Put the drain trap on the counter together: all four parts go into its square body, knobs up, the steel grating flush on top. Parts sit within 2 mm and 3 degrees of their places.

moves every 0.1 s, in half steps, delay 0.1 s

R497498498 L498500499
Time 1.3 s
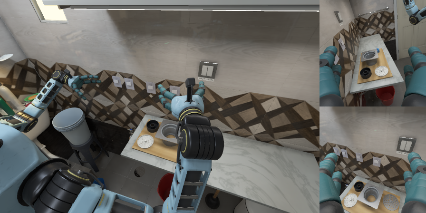C542 R515572345496516599600500504112t519434631i519566631m481566631r481434631e496633268 L401611420590509458457524413112t519566631i519434631m481434631r481566631e311640387

B501497500
B502490500
L499498497 B504479500
B506468500
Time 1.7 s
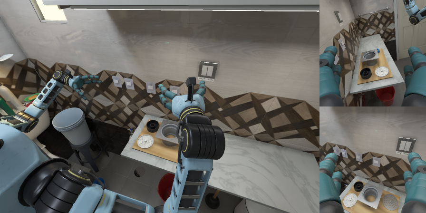C542 R518571345496516599600499504112t519434631i519566631m481566631r481434631e500633267 L404612419590509458457524413112t519566631i519434631m481434631r481566631e316640385

B508459500
R512504494 B510452500
B511446501
B512442501
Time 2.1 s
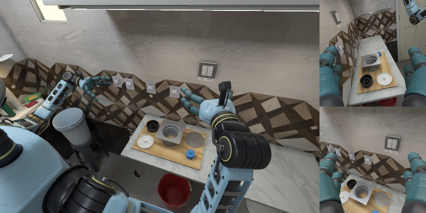C542 R539572339496516599600500504112t519434631i519566631m481566631r481434631e520633261 L425611413590509458457524413112t519566631i519434631m481434631r481566631e335640380

B512439500
B512439500
B512440500
B512443500
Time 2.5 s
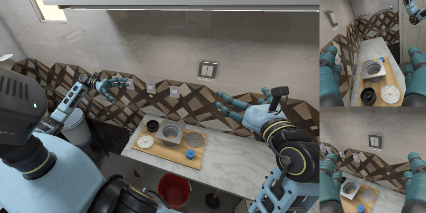C542 R565572331496516599600500504112t519434631i519566631m481566631r481434631e545633254 L451611405590510458457524413112t519566631i519434631m481434631r481566631e361640372

B511448501
B509456501
B507464500
B505473500
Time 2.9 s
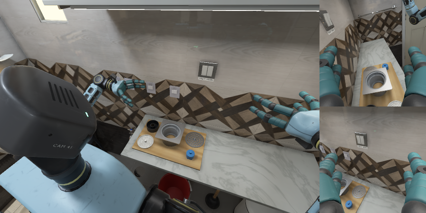C542 R585572326496516599600500504112t519434631i519566631m481566631r481434631e565633249 L470611400590510458457523413112t519566631i519434631m481434631r481566631e380640367

B503483500
hold
hold
hold
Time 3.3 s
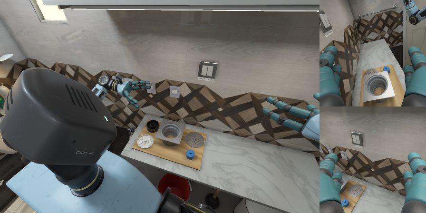C542 R588572325496516599600500504112t519434631i519566631m481566631r481434631e569633247 L474611399590510458457524413112t519566631i519434631m481434631r481566631e384640365

hold
hold
hold
hold
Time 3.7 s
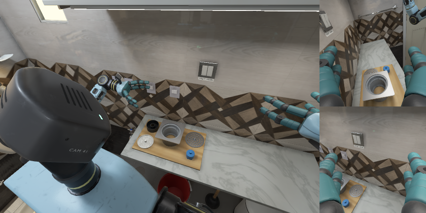C542 R588572325496516599600500504112t519434631i519566631m481566631r481434631e569633248 L474611399590510458457524413112t519566631i519434631m481434631r481566631e384640366

hold
hold
R488510504496500499500t500507500i500493500m500493500r500507500 L497508500499496504500t500493500i500507500m500507500r500493500
R481526509493498500500t500512500i500488500m500488500r500512500 L500516503499492512500t500488500i500512500m500512500r500488500
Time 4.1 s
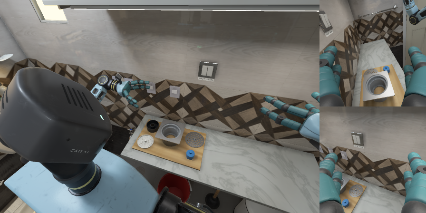C542 R588572325496516599600500504112t519436631i519564631m481564631r481436631e569633247 L474612399591510459458523412112t519564631i519435631m481435631r481565631e384640365

R471546517487496498500t500511500i500489500m500489500r500511500 L501530506498488523500t500488500i500512500m500512500r500488500
R461562524482496497500t500511499i500489499m500489499r500511499 L503540509498484530500t500489500i500511500m500511500r500489500
R453576528479496495500t500511500i500489500m500489500r500511500 L502548511496480537500t500489500i500511500m500511500r500489500
R448584532476494496500t500511500i500489500m500489500r500511500 L502552514497478539500t500489500i500511500m500511500r500489500
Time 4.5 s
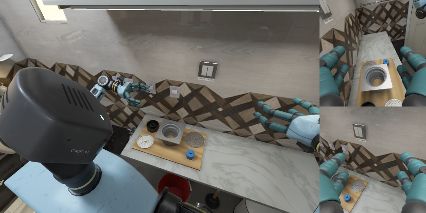C542 R582582329495525597600499506082t519451631i519550631m481550631r481450631e566637247 L475618401591524466462516409083t519549631i519450631m481450631r481550631e380638365

R447588534473494496500t500512500i500488500m500488500r500512500 L502554514497478539500t500489500i500511500m500511500r500489500
R447590534473494496500t500512500i500489500m500489500r500511500 L504554515497478539500t500489500i500511500m500511500r500489500
R448590532473494496500t500512500i500489500m500489500r500511500 L507554515497478539500t500489500i500511500m500511500r500489500
R450590533475494497500t500512500i500488500m500488500r500512500 L506552516497478539500t500488500i500511500m500511500r500489500
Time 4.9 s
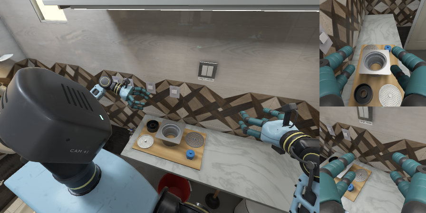C542 R574597335493539592600498509055t519466631i519537631m481537631r481463631e564640244 L476628404587544477471506404056t519535631i519462631m481462631r481538631e378635367

R452588534475494497500t500512500i500488500m500488500r500512500 L507552515497478539500t500488500i500512500m500512500r500488500
R452588537473494496500t500512500i500488500m500488500r500512500 L505552513497478539500t500489500i500512500m500512500r500488500
R449586538473494496500t500506500i500488500m500488500r500512500 L504554515497478542500t500494500i500511500m500511500r500489500
R449588538473494496500t500505500i500494500m500494500r500506500 L506556516497478542500t500496500i500506500m500506500r500494500
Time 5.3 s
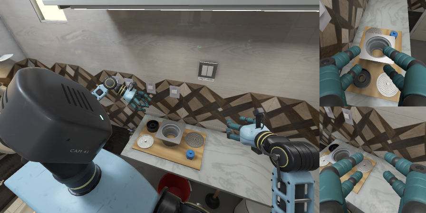C542 R566613342491553585599498513027t519480631i519523632m481523632r481477632e563639242 L477638407577562486483498401030t519522631i519476632m481476632r481524632e379631369

R448588537475494497500t500501500e513486506 L506554516499478540500t500497499i500503499m500503499r500497499
R448588537476494496500t500505499i500494498m500494498r500506498e512486514 L507554515497478539500t500499500i500502500m500502500r500498500
R449588535476494496500t500501500i500497500m500497500r500503500e515486520 L508552513497478539500
R449590535475494494500i500498500m500498500r500502500e515488530 L507554515499478540500i500501500m500501500r500499500
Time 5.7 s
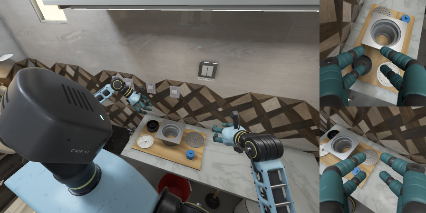C542 R557628348489564576599497516018t519483631i519518631m481518631r481482631e565637244 L478648410561579493496494400025t519520631i519479631m481479631r481521631e384630372

R448590532473494496500e511496540 L507554515499478540500
R448588532475494497500e506506551 L506554516499478540500
R447588534475494497500e498516559 L507554515497478539500
R448588537475494497500e492526568 L508554513497478539500
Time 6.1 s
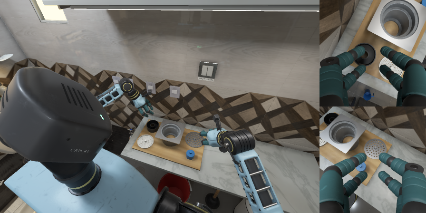C542 R549644354488575565598498520019t519482631i519518631m481518631r481482631e567638251 L479658413542591498510493401024t519520631i519480631m481480631r481520631e392628375

R449588538476494496500e484530572 L508554513497478539500
R449588538476494496500 L508556513499478540500
R453590533476496496500 L508556513499478540500
R458590529479496495500 L505560513499480540500
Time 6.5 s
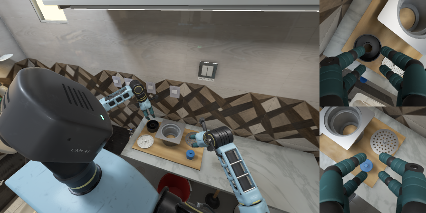C542 R540660360488584553597499523019t519482631i519518631m481518631r481482631e564643262 L480668416520598500525495403024t519520631i519480631m481480631r481520631e404627377

R468588522485498497500 L505572511499482536500
R477582516490498498500 L504582508499484529500
R485568507 L504580505499490519500
R491550503 L500564503500494510500
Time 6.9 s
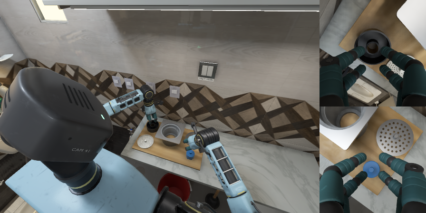C542 R536674364489588546597500525019t519482631i519518631m481518631r481482631e560646267 L481681418502600499534499406024t519520631i519480631m481480631r481520631e415628376

R496530499 L500540500
R498512499500500500500
hold
R498500499
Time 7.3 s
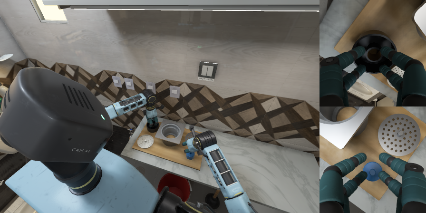C542 R535678364489588545597500525019t519482631i519518631m481518631r481482631e560647266 L481686418500600500535500406024t519520631i519480631m481480631r481520631e417629375

hold
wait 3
R498496496 L498496496
hold
hold
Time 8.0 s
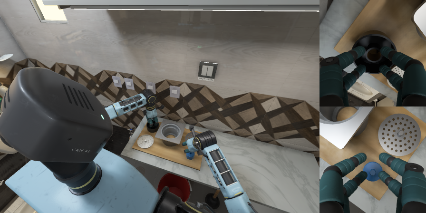C542 R535678364489588545597500525019t519482631i519518631m481518631r481482631e560647266 L481686418500600500535500406024t519520631i519480631m481480631r481520631e417629375

L497498498
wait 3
L501508496
L503516495
L505520496
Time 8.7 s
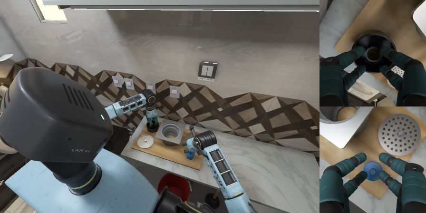C542 R535678364489588545597500525019t519482631i519518631m481518631r481482631e560647266 L481687418500600500535500406024t519520631i519480631m481480631r481520631e417629375

L502520497
L500520497
L498518499
L498512499
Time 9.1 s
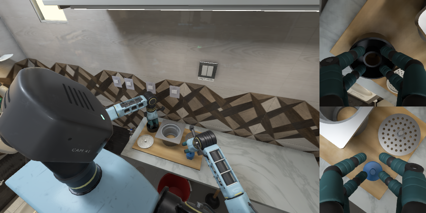C542 R535678364489588545597500525019t519482631i519518631m481518631r481482631e560647266 L482690417500600500535500406024t519520631i519480631m481480631r481520631e418630374

hold
hold
hold
Lt500494500i500505500m500505500r500495500
L498502499
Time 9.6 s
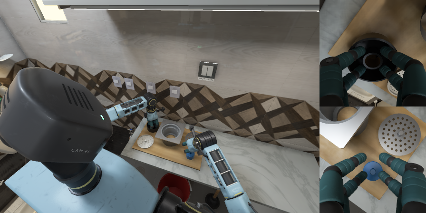C542 R535678364489588545597500525019t519482631i519518631m481518631r481482631e560647266 L482691418500600500535500406022t519519631i519481631m481481631r481519631e418631374

Lt500494500i500505500m500505500r500495500
Lt500494500i500505500m500505500r500495500
Lt500499500i500505500m500501500r500495500
Lt500498499i500502499m500502499r500498499
Lt500495497i500506497m500508497r500494497
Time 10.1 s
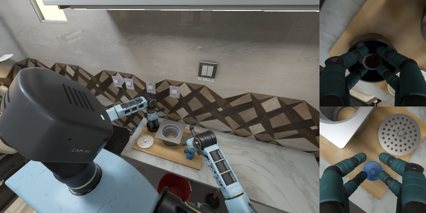C542 R535678364489588545597500525019t519482631i519518631m481518631r481482631e560647266 L482692418500600500535500406012t519514632i519486632m481484632r481514632e418631374

Lt500491496i500511495m500513495r500489495
Lt500491496i500513494m500514494r500487494
Li500512495r500488495
hold
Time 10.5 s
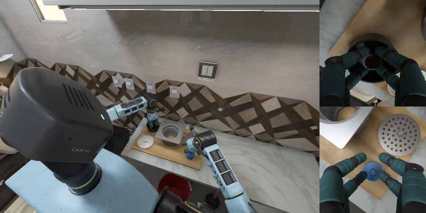C542 R535678364489588545597500525019t519482631i519518631m481518631r481482631e560647266 L482692418500600500535500406007t519511630i519488630m481487630r481513630e418631374

Lt499493498
hold
hold
L498496499
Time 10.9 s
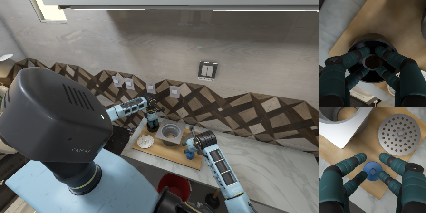C542 R535678364489588545597500525019t519482631i519518631m481518631r481482631e560647266 L482692418500600500535500406007t519511631i519488630m481487630r481513630e418631374

L497490498
L497474498
L497454498e495480511
Re493506503 L500426497
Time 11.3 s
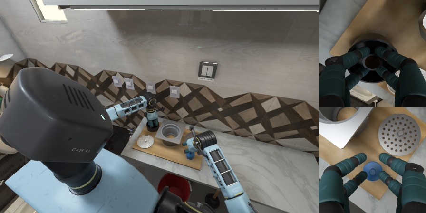C542 R535678364489588545597500525019t519482631i519518631m481518631r481482631e560647266 L481688418500600500535500406007t519511631i519488630m481487630r481513630e417630375

L501402496
L502388494
L507386490
L525402471
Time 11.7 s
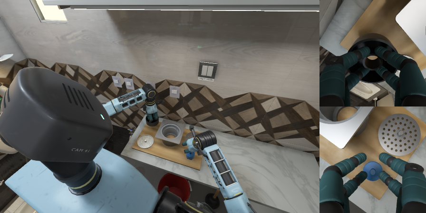C542 R535678364489588545597500525019t519482631i519518631m481518631r481482631e559648266 L482671417500600500535500406007t519511631i519488630m481487630r481513630e416624378

L548424448
L571454430
L584480417
L592494413e573494480
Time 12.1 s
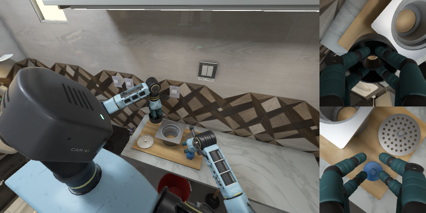C542 R535678364489588545597500525019t519482631i519518631m481518631r481482631e559648266 L492662407500600500535500406007t519511631i519488630m481487630r481513630e423622377

L593502416
L583518424
L566536436
L544546458
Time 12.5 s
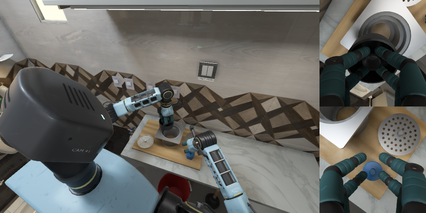C542 R536678364489588545597500525019t519482631i519518631m481518631r481482631e559648266 L507665394499600500535500406007t519511631i519488630m481487630r481513630e434622372

L524546480
L507530493
hold
hold
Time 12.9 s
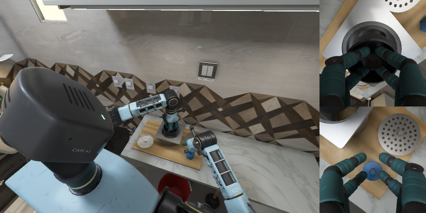C542 R536678364489588545597500525019t519482631i519518631m481518631r481482631e559648266 L510671392500600500535500406006t519511631i519488630m481487630r481513630e437624370

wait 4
L496500499
hold
hold
hold
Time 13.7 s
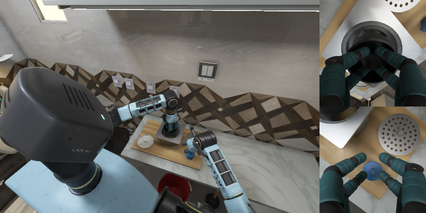C542 R536678364489588545597500525019t519482631i519518631m481518631r481482631e559648266 L510671392500600500535500406006t519511631i519488630m481487630r481513630e437624370

L498510499
L499522502
L499536502
L497544500i501510496m501511496r501489495
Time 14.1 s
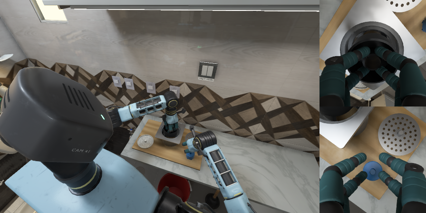C542 R536678364489588545597500525019t519482631i519518631m481518631r481482631e559648266 L510674392500600500535500406006t519511631i519488630m481487630r481513630e437625369

L496548499
L494548501
L497544500
L497538500
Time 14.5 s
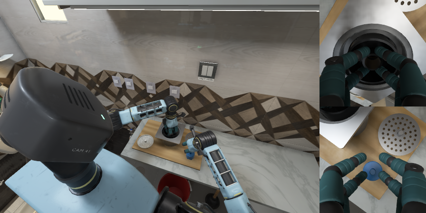C542 R536678364489588545597500525019t519482631i519518631m481518631r481482631e559648266 L510682393500600500535500406006t519511631i519488630m481487630r481512630e437628368

L497530498
L497520498
L497512498
hold
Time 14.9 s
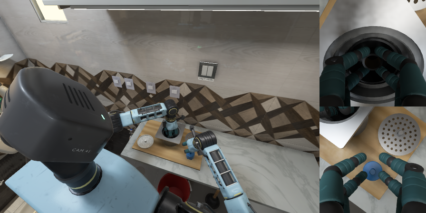C542 R536678364489588545597500525019t519482631i519518631m481518631r481482631e559648266 L510687393500600500535500406006t519511631i519488630m481487630r481512630e437629367

L498500499
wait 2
Lt499495498i501508497m501508497r501492497
Lt500498499i500503499m500503499r500497499
Lt500501500i500499500m500499500r500501500
Lt500503500i500497500m500497500r500503500
Lt500504500i500496500m500496500r500504500
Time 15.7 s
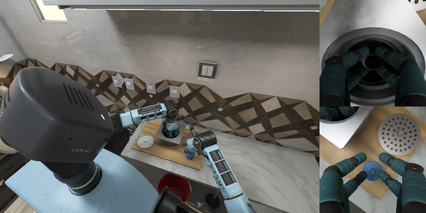C542 R536678364489588545597500525019t519482631i519518631m481518631r481482631e559648266 L510687393500600500535500406009t519512631i519486630m481486631r481514630e438629367

hold
hold
hold
R496500499 Lt500502500r500499500
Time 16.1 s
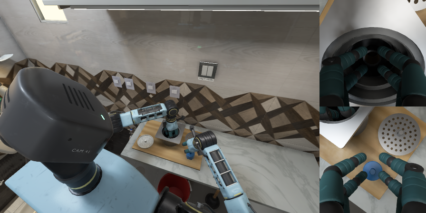C542 R536678364489588545597500525019t519482631i519518631m481518631r481482631e559648266 L510687393500600500535500406016t519515631i519483630m481483630r481517630e438629367

R494508501 L497498500
R492516504 L497494500
R495520504 L497476500i500501500r500499500
R496522502 L497454498
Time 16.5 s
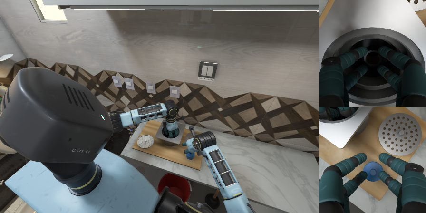C542 R535680364488588545597500525019t519482631i519518631m481518631r481482631e558648266 L510687393500600500535500406018t519517631i519483630m481482630r481516630e438629367

R497520500 L497424498i500500501m500501500r500501500e495468518
R496518499 L494404498i500499500m500500501e495462521
L494406498t499501500
L496424499i500499500r500501501
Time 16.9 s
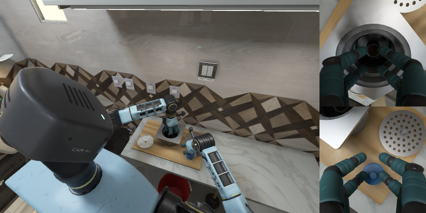C542 R535683364488588545597500525019t519482631i519518631m481518631r481482631e558649266 L510676393500600500535500406018t519517631i519483631m481483631r481516630e437626369

R498500499 L496452499r500501501
hold
L498492499
hold
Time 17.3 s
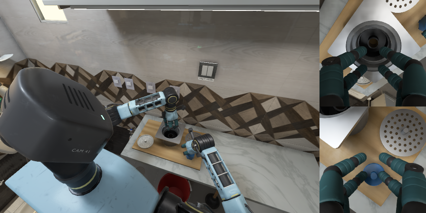C542 R535684364489588545597500525019t519482631i519518631m481518631r481482631e558649266 L510667393500600500535500406019t518518631i519483631m481482631r481518631e437622371

hold
hold
Rt500505500i500495500m500495500r500505500
R498500499
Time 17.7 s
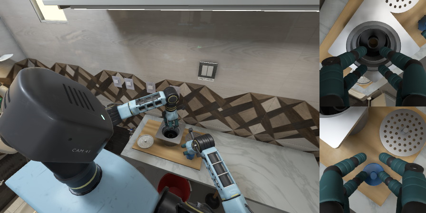C542 R535684364489588545597500525018t519483631i519517631m481517631r481483631e558649266 L510667393500600500535500406019t518518631i519483631m481482631r481518631e437622371

Rt500506500i500495500m500495500r500505500
Rt500506500i500495500m500495500r500505500
Rt500506500i500495500m500499500r500501500
Rt500506500i500495500
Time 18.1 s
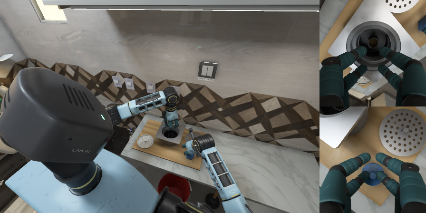C542 R535684364489588545597500525004t519491631i519511631m481514632r481486632e558649266 L510667393500600500535500406019t518518631i519483631m481482631r481518631e437622371

Rt500505500i500495500m500500499r500500499
Ri500495500
Rt500503498i500495497m500493497r500507497
Rt500507496i500489494m500486495r500514495 L497498498
Rt500510494i500484491m500481492r500519492
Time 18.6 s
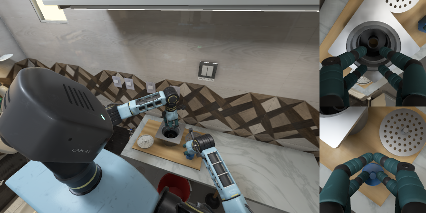C542 R535684364489588545597500525000t519495631i519507631m481513631r481487631e558649266 L510667393500600500535500406019t518518631i519483631m481482631r481518631e437622371

Rt500510494i500484491m500481492r500519492
hold
hold
R497478500 L487500498502502494500
R497456500i500485492 L475500497503504485500
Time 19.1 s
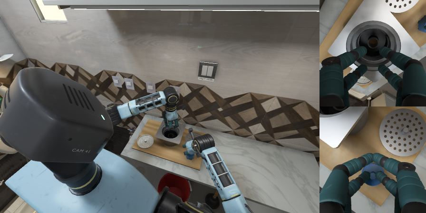C542 R535683364489588545597500525000t519495630i519506630m481512631r481488631e558649266 L510667393500600500535500406019t518518631i519483631m481482631r481518631e436622371

R498424499 L456500496506508475500
R497402498 L442502496507510469500
R493386503e513476541 L431504494508510464500
R488384511e506478558 L428504491507512461500
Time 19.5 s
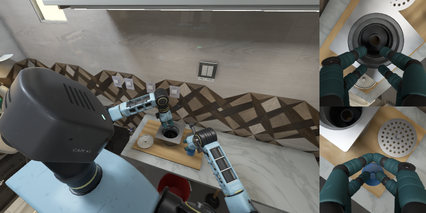C542 R535669365489588546597500525000t519495630i519506630m481512631r481488631e560645269 L502667392517598504530499405019t518518631i519483631m481482631r481518631e419630374

R468404536 L426504490509512460500
R445430564 L426504490510514458500
R429460587 L425504489510514458500
R420480598 L424506491509514460500
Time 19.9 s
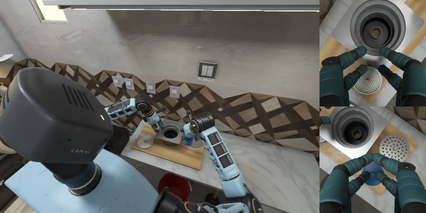C542 R528656374488589545597500525000t519495630i519506630m481512631r481488631e558643285 L491667391541591507522498403019t518518631i519483631m481482631r481518631e395636372

R417494601e437486605 L425506492509512460500
R420504598e432484594 L427510493509512460500
R429524584e437490573 L432524492509512460500
R441544566e448498547 L438542491509512462500
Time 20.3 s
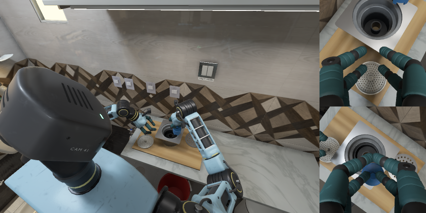C542 R515656390489589544597500525000t519495630i519506630m481512631r481488631e547640301 L479669390561578508515499401019t518518631i519483631m481482631r481518631e372635363

R464562541e465512519 L451566493507510469500
R482570519 L465580495506508477500
R495570504502500501500 L478578497
R500560497 L488564496
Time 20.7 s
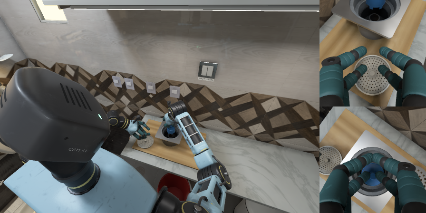C542 R510667396489589544597500525000t519495630i519506630m481512631r481488631e543642303 L472681389573568507510500400019t518518631i519483631m481482631r481518631e362633356

R501540496 L493540495
hold
hold
L500500497
